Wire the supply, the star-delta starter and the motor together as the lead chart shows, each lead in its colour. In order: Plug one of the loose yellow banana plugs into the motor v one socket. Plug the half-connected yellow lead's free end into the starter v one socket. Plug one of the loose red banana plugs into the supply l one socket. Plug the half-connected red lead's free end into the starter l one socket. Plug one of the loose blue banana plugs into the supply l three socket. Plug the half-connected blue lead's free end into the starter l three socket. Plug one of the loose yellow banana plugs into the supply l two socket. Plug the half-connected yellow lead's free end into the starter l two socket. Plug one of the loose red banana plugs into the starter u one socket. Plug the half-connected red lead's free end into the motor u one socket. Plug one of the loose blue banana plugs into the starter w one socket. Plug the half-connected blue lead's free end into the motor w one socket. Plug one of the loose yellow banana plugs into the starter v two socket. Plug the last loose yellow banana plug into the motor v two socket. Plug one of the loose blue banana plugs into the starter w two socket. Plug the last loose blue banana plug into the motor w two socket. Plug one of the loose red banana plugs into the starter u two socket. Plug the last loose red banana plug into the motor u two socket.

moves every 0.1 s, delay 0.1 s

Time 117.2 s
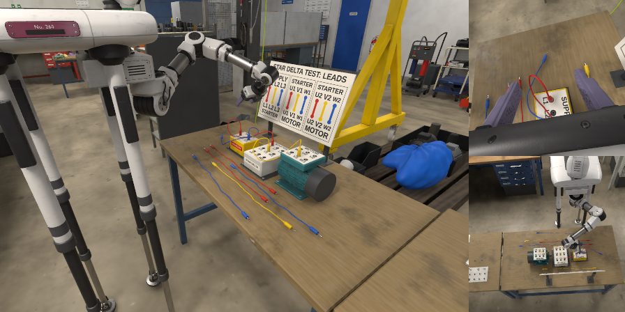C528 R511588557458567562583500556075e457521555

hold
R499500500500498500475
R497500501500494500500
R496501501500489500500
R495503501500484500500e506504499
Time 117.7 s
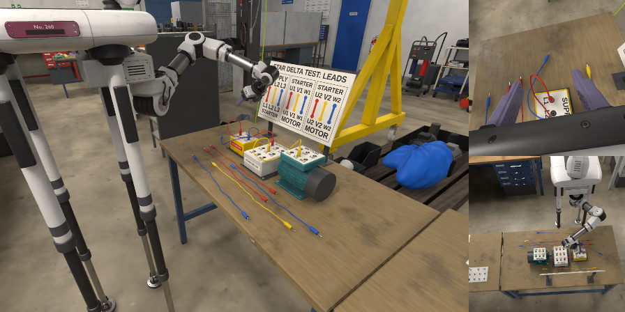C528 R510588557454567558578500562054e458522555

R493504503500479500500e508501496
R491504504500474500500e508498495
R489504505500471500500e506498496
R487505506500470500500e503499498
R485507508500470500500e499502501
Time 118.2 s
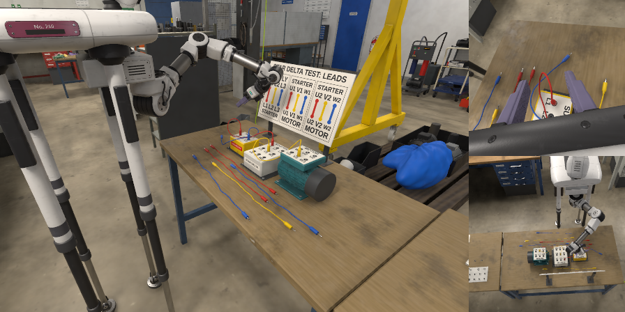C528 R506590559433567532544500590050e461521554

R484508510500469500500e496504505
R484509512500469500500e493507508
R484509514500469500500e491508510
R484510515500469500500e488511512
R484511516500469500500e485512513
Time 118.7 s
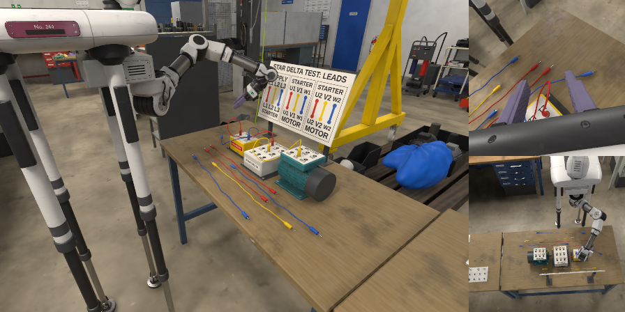C528 R498594566426567493491500600050e457525558

R484512517500470500500e484514514
R484514519500470500500
R484515521500469500500e476521518
R483517522500469500500e473524519
R483519522500470500500e469528519
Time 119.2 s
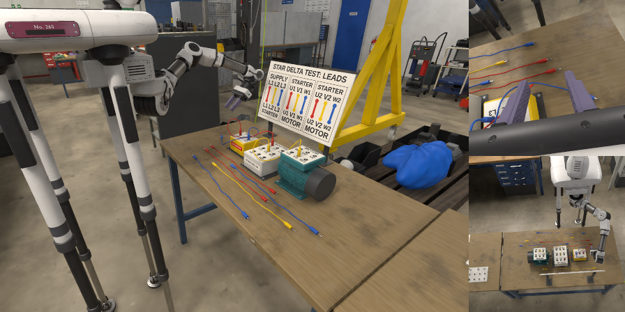C528 R490601575440567456440500580050e447534566

R484520521500470500500
R486522520500469500500
R488524519501469500500
R490528518501469500500e469526510
R491530518500470500500
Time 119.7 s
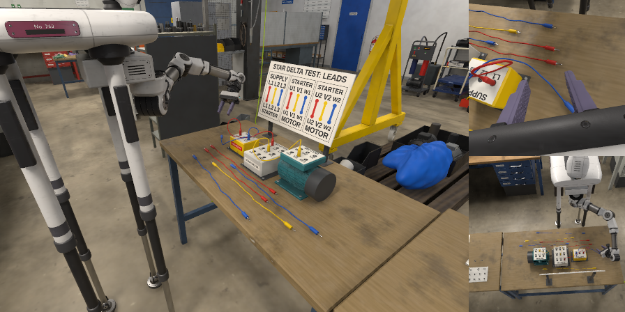C528 R483613585471567432408499538050e432547573

R492532516500472499500
R493533513500474500500e470528505
R496535510500479500500e476529503
R499535508500484500500e482530501
R500530505501490500500e488526501
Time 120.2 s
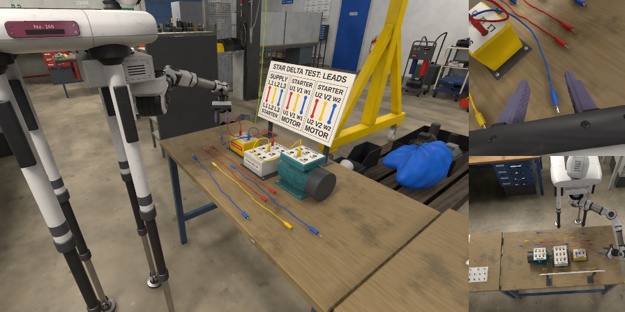C528 R480630592501567425400500498050e420561575

R500523502501494500500
R500516500
R500510500
R500506500
hold
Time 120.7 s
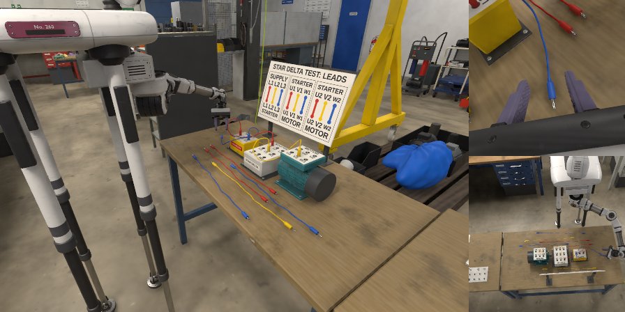C528 R480638592505567426400500493050e418567575

hold
hold
R500498502500500499525
R500496506
R499493511
R499490515
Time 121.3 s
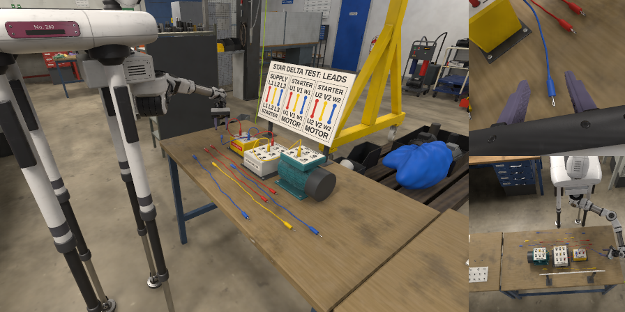C528 R480637595506567426400500493050e419568575

R498487520
R498485523
R498486522
R499489518
R499493513
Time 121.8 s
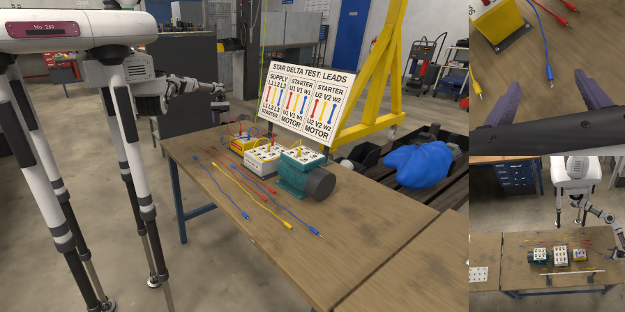C528 R479630605506567426400501493075e428569575

R500496508
R500498504
hold
hold
hold
R500501499500497501460
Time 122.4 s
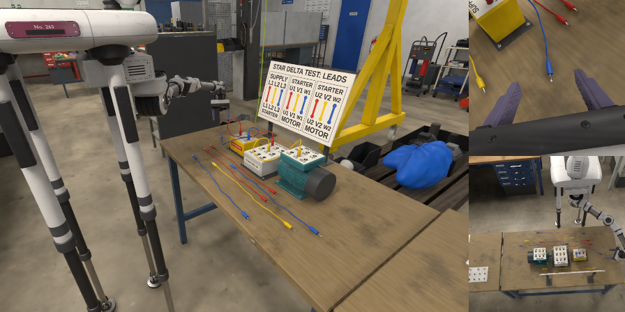C528 R479629607506567426400500493075e432570574

R501501498500494501460
R502502497500488500460
R503501496500483499500e467490503
R504502496499479499460e459492499
R505503495499477500469e454502497
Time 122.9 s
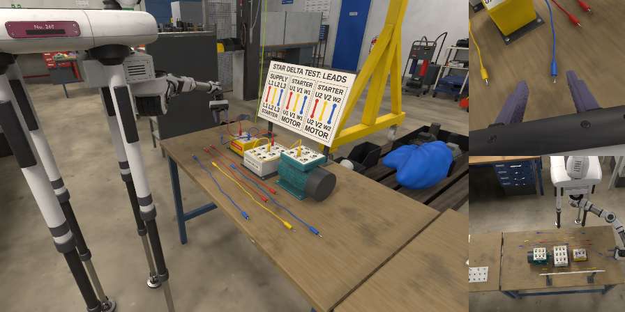C528 R481630606521567429404500471039e419567575

R505504495500475500500e449510495
R504503495500475500500e447515491
R504501496500475499500e451514489
R505504497500476499500
R505501498500476500500
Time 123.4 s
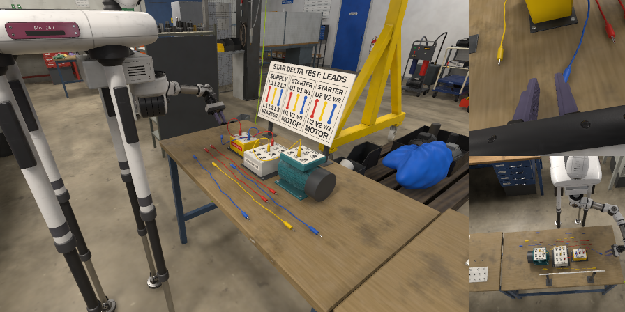C528 R483631603549567444425500434023e395572571

R504503497500476500500
R503503497500476499500
R503503498500476499500
R502503498500476500500e472491486
R502503497500476500500
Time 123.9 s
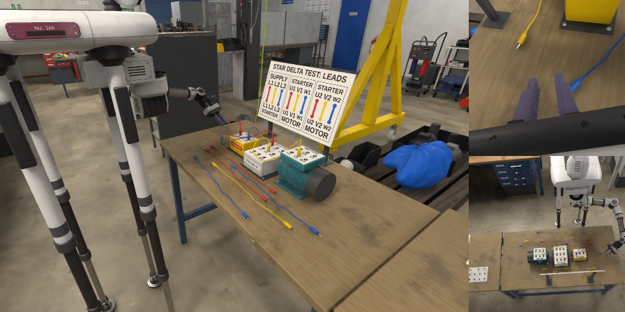C528 R485633602568567469458500409023e378571564

R501503497500476500500
R501504497500475499500e481481489
R501502498500475500500
R502502498500476500500
R501503498500476500500
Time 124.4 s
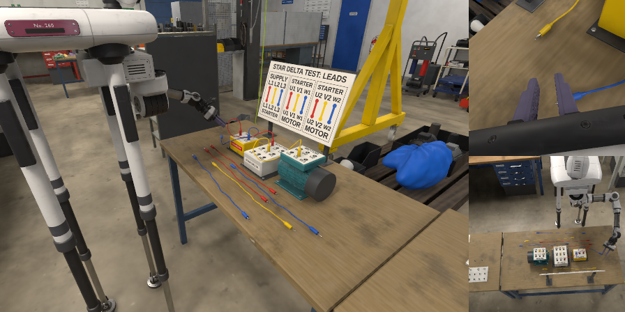C528 R486634601574567500500500400023e370558559

R500504497500476500500
R500503497500476500500
R500500499500482500500
R499499501
hold
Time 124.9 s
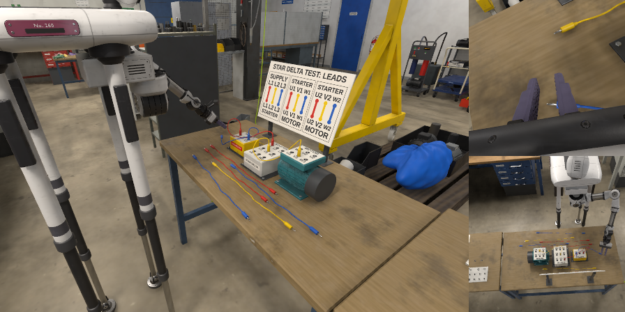C528 R486635599571567524532500405023e385533561

hold
hold
hold
R501500499501501500500
R501500498502503501500
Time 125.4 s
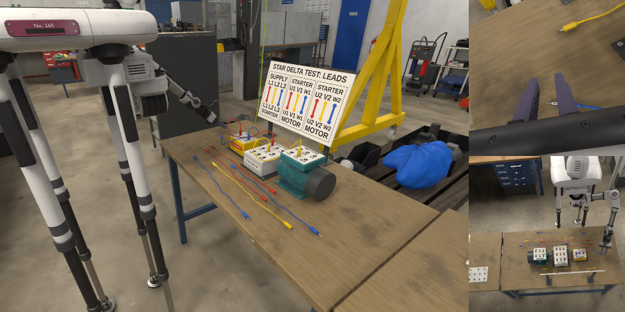C528 R485635600571567524532500405023e384533561

R502501495503506502500
R504500493505509503500
R505501490507512504500
R506501488509516504500
R506501485511519505500
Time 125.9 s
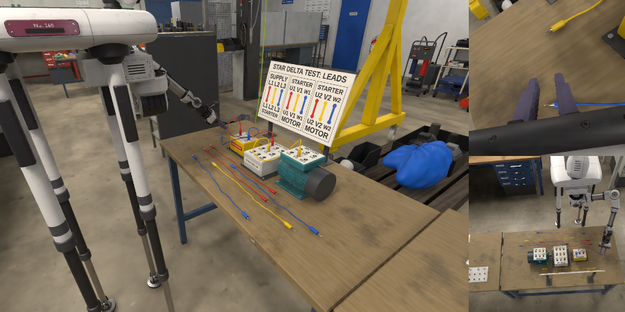C528 R487636595571569518514511402023e384534561

R506501484513522506500e498505500
R506501482515525507500e502504501
R506502481516528507500e500505501
R504502480518531507500
R504502480520533507500
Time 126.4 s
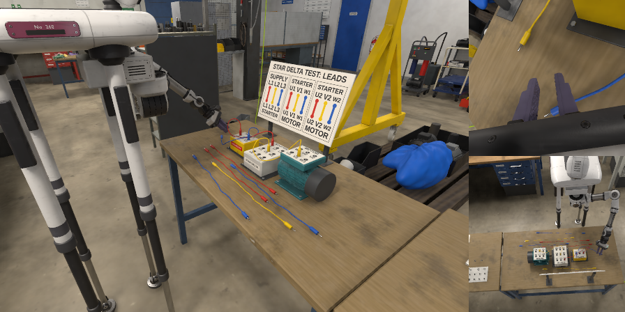C528 R490637586568573505468536412023e384536562

R502502481522535508500e500505502
R501502481523538508500e500504502
R499502483524540508500e500506502
R497502486525542507500e499507502
R496502489526543507500e499507502
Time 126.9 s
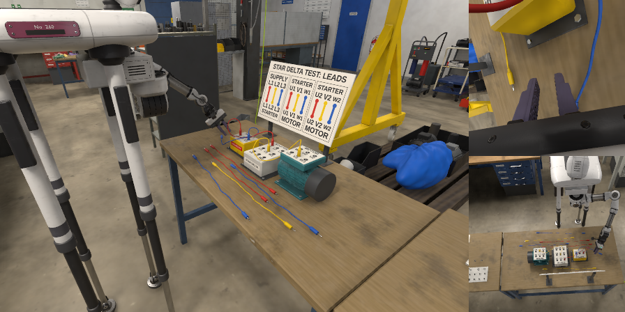C528 R490637578557582495421554471023e384539563

R494502491527545508500e499506502
R493501494528546508500e500507502
R492500498528547509500e500507502
R491498503527547509500e500507502
R491496507527547510500e500507502
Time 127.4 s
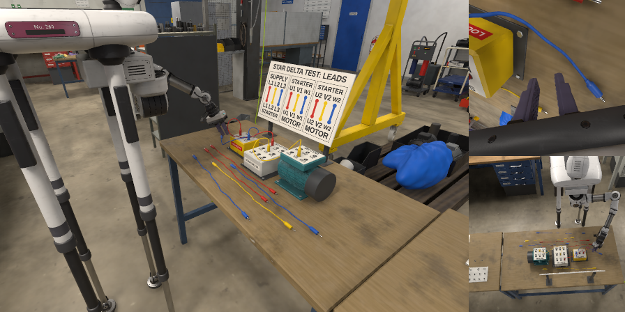C528 R486638575541591497428534560023e383543563

R491495510527546511500e500507502
R491494513527545512500e501508502
R491491517526545514500e500507502
R490488519525543515500e501507502
R491486521524541516500e501506502
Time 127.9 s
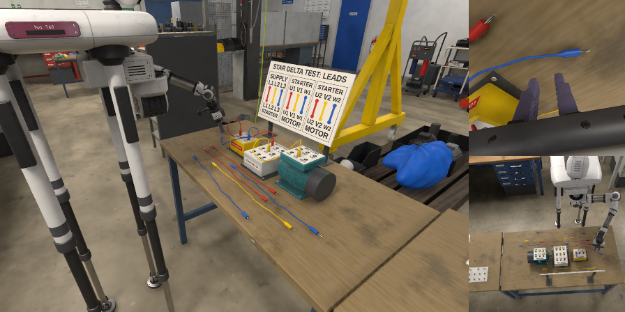C528 R482634583524596515494486599023e383546564

R491484522524539517500e499505501
R492482523523537518500e499506501
R492479523521534519500e499506501
R492478523520531520500e501507502
R492477522519529520500e499505501
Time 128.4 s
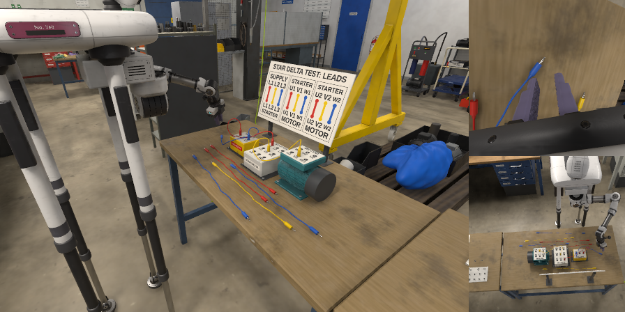C528 R477624594512591540560461570023e383549565

R492476521517526520500e500506501
R492476519515523520500e500506501
R492476517514520519500e501507501
R493477516513517518500e500504501
R493478514512514517500e499504501
